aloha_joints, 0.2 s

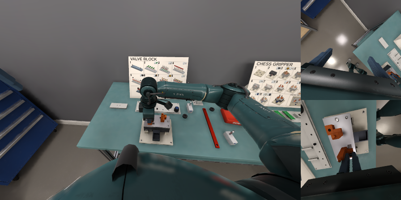R joints 70 26 -81 107 -107 95 0, 399 -61 959, -1 0 -100, -98 20 1, 9. L joints -3 118 16 111 -69 81 -133, 403 400 1210, 24 8 -97, 34 -94 0, 110. Torso joints 466. Base. Head -10 45. Camera 109 -15 1396, 70 -12 -71, -17 -98 0
[-0.044, 2.068, 0.288, 1.933, -1.211, 1.413, -2.329, 1.00, 1.219, 0.458, -1.408, 1.861, -1.866, 1.666, -0.005, 0.08, 0.466, 0.000, 0.000, 0.000, -0.176, 0.785]

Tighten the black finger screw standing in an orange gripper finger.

[-0.043, 2.068, 0.288, 1.934, -1.211, 1.414, -2.328, 1.00, 1.234, 0.457, -1.426, 1.866, -1.866, 1.654, -0.158, 0.22, 0.466, 0.000, 0.000, 0.000, -0.175, 0.785]
